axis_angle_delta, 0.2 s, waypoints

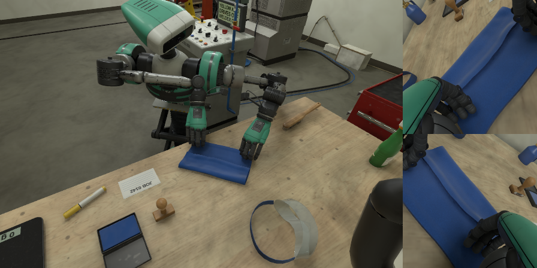R 375 232 23, 0 -1 -100, 97 25 0, 38, tips 15 20 124, 21 74 125, 4 74 125, -12 74 122, -27 76 109. L 388 421 21, 0 0 -100, -93 37 0, 39, tips 15 -20 124, 21 -73 125, 5 -74 125, -12 -74 121, -28 -76 109. Camera 991 409 624, -72 -20 -67, -27 96 -1

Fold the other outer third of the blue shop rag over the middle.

right position: 0.1 0.0 -0.7; rotation: 0.94 -0.28 0.18 0.2; gripper: 3.4; thumb: 0.0 0.3 0.0; index: 0.0 -0.1 0.0; middle: 0.0 -0.1 0.0; ring: 0.0 -0.4 0.0; little: 0.0 -0.3 0.0
left position: 0.1 -0.1 -0.6; rotation: 0.24 -0.93 0.29 0.1; gripper: 3.4; thumb: 0.0 -0.3 0.0; index: 0.0 0.1 0.0; middle: 0.0 0.1 0.0; ring: 0.0 0.4 0.0; little: 0.0 0.4 0.0
